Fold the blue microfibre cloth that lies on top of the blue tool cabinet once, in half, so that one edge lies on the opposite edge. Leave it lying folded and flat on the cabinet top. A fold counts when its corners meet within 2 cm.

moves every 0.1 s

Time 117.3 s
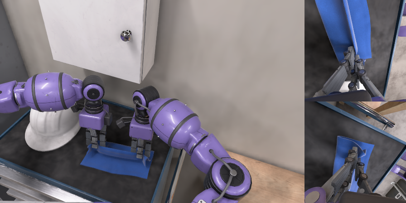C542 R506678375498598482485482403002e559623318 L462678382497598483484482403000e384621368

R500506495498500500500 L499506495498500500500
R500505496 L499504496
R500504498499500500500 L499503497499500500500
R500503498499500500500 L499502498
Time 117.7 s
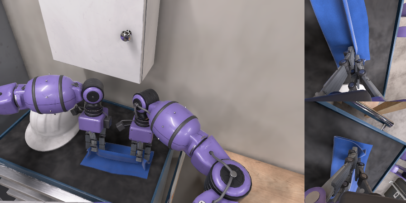C542 R506680373497598479485479403002e560624318 L462680379497598480484479403000e383623368

L499501499
L499501500
hold
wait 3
L499501501500501501500
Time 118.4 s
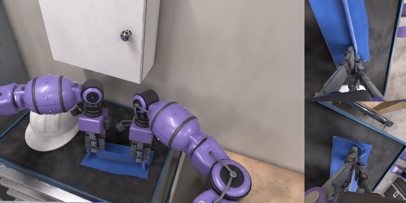C542 R506681372497598479485479404002e560624318 L462681379497598480484479404000e383623368

R500501500500500499500 L499502501
R501502500 L500503501
R501502500 L500503501
R501503500501500500500 L499503501
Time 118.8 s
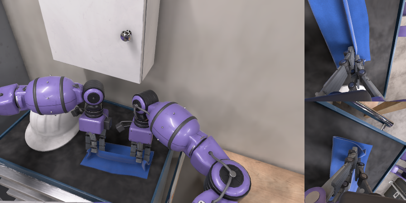C542 R506681372498598479485479404002e560625318 L462682380496598480483479404000e384623368

R501504501 L499503501501500500500
R501504501502500499500 L499503501502500500500
R501503501502500499500 L500503501502500500500
R501503500502500499500 L500503501503500499500
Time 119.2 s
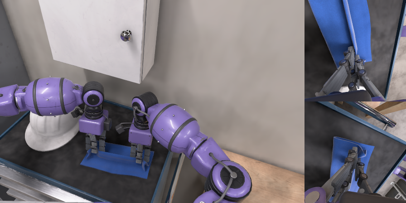C542 R506683372498598481484481403002e560625318 L462683380496598481483481403000e383624368

R501504501503500499500 L500504501504500499500
R501504501505500499500 L499503501504500499500e496496498
R501503500505500499500 L499503502505500500500
R501503501505500499500 L500503502506500499500
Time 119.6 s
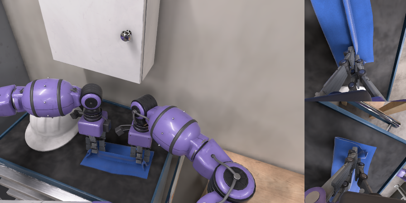C542 R506684373499599488484488402002e562624316 L462684380498599488484488402000e382622367

R501505500505500499500 L499505501505500499500
R501502501506500499500 L499503502505500499500
R501502501506500499500 L499503501505501500500
R501502501505500499500 L499503500505501500500
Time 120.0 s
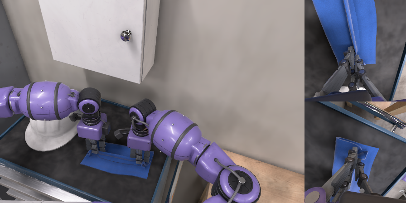C542 R506685373500600496484496401002e564624314 L462685381499600496483496402000e380622367

L500502500503500500500
R501502501501500499500 L500502501502500500500
R502502501501500499500
R501502500501500500495
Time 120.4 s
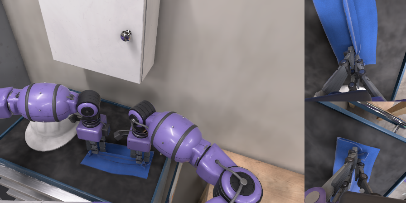C542 R506685373501600499484499401002e565624313 L462686381499600499483499401000e379622366

hold
hold
L499502501
hold
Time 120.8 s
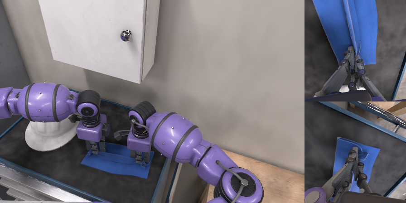C542 R506685373500600500484500401000e565624313 L462686381499600500483499401000e379622366

hold
hold
R502501500499500499511 L499502501500500500514
R501501499 L499502500500500500511
hold
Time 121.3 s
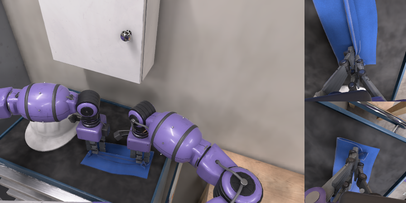C542 R506685373501600499484499401002e565624313 L462686381500600499483499401000e379622366

R501502499500499500500 L499502499
hold
hold
hold
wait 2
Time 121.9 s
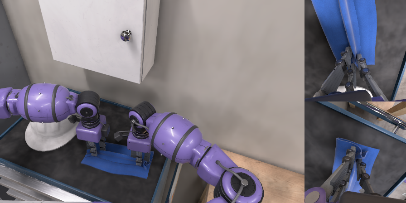C542 R506686373501600499485499401011e565624313 L462686380499600499483499401011e379622366

R500500499500500500511 L500501500500500500511
R500501499
hold
R500502499 L500501499
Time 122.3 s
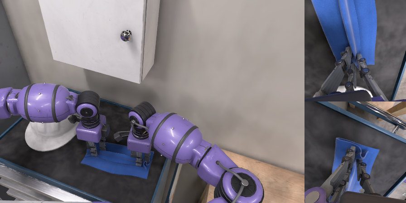C542 R506686373501600499485499401017e565624313 L462686380499600500483499401011e379622366

hold
hold
L500501500
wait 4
R500501500500500500511 L500501500500500500512
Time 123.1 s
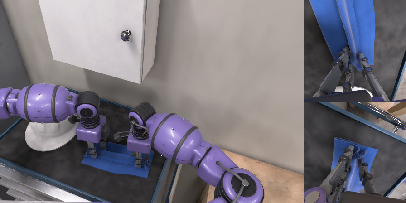C542 R506686372501600499485499401022e565624312 L462686380499600500483499401021e379622366

R500501499 L500502500
R500502499 L500502499
R500502499
L500501500
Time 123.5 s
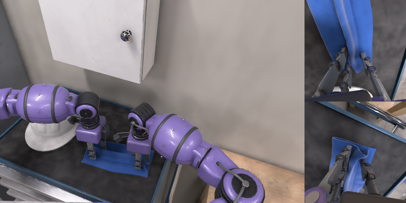C542 R506686372501600499485500401032e565624312 L462686379499600500483500401033e379622366

hold
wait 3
R501502500501501500500 L500502500501500500500
R501503500502501500500 L500503500503499500500
R500503500503500500500 L500503500503499500500
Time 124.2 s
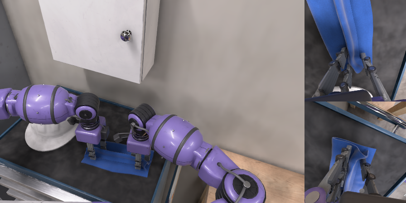C542 R506686372501600501484501401032e566624311 L462686379500600502483502401033e378622366

R500503500503500500500 L500502500502500500500
R500503500502500500500 L500502500502500500500
R500503500502500499500 L500503500503500499500
R500503500502500499500 L500503500503500499500
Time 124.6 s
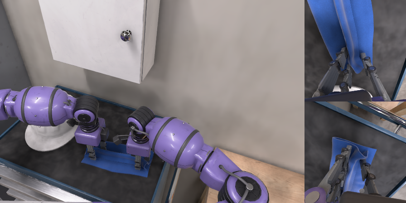C542 R506686371502600506484506401032e567624310 L462687379500600506483506402033e378622366

R500503500503500500500 L500503500502500500500
R501503500503500500500 L500503500502500500500
R501503500502500500500 L500503500502500500500
hold
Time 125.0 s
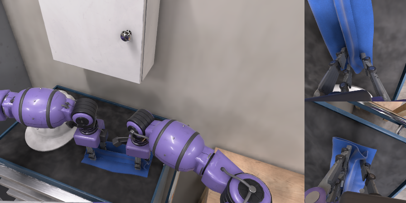C542 R506686371502600510484510402033e568624309 L462687379501599510483510402033e377622365

R500503501 L500503501
L500503501500500500500
hold
R500503501500500500510 L500503501500500500510
R500503502 L500503502
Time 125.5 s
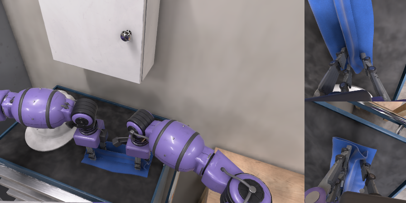C542 R506686371502600510484510402032e568624309 L462687379501599510483510402033e377622365

R501503503499499500500 L500503503499500500500
R501502503 L500503503
R501503503 L500503503
R501502503 L501502503
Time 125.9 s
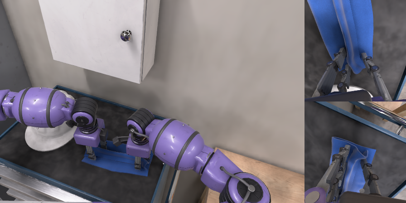C542 R506686372502600509485509402042e568624310 L462687379501600509483509402043e377622365

R501502503
hold
L500502502
R500502502
hold
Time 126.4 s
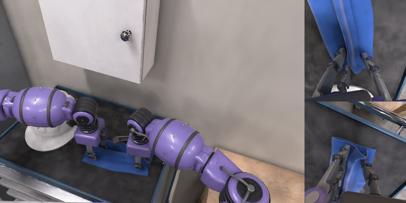C542 R506686372502600509485509402042e568624310 L462686380501600509483509402043e377622365

R500501502 L500502502499499500500
R500499502499500500500 L501500502
R500497503 L501498502499500501500
R500496503499500500500 L501496502498500501500
